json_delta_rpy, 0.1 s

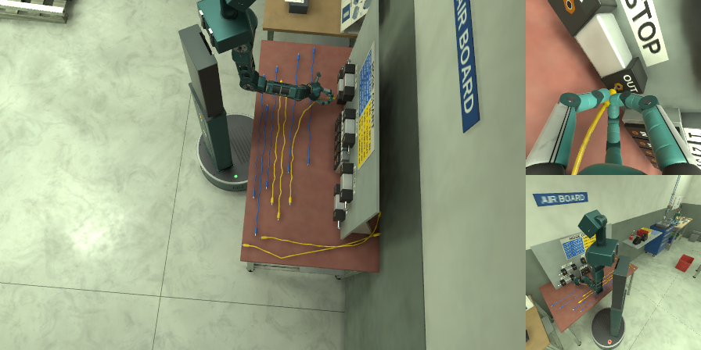R 517 -195 80, 78 -43 -46, -22 -87 44, 3, tips 0 -14 151, 2 1 146, -11 6 150. Base. Camera -346 -1001 2122, 15 26 -95, 90 -43 3

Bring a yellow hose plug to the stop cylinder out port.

{"arm": {"position": {"x": 1.4, "y": -0.6, "z": 0.0}, "grip": 0.00, "thumb": {"thumb_x": 0.0, "thumb_y": -1.5, "thumb_z": 1.0}, "index": {"index_x": 1.5, "index_y": 1.0, "index_z": 1.5}, "middle": {"middle_x": -1.5, "middle_y": 1.0, "middle_z": 1.5}}}
